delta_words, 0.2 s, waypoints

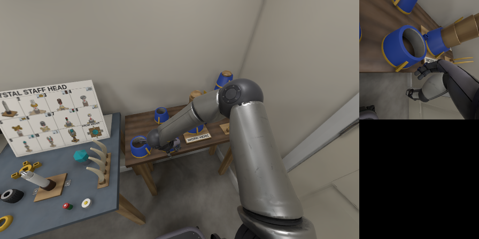R -31 569 330, 5 98 -19, 52 14 84, 34, tips 12 16 105, 20 63 105, 5 62 105, -9 34 55. Base. Head -15 46. Camera 629, 0 72 69, 100 0 0

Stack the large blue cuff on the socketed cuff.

R right 2 down 11 away 1 tipaway 13 cw 17 close 1t500499499i500500500m500500500r500500500
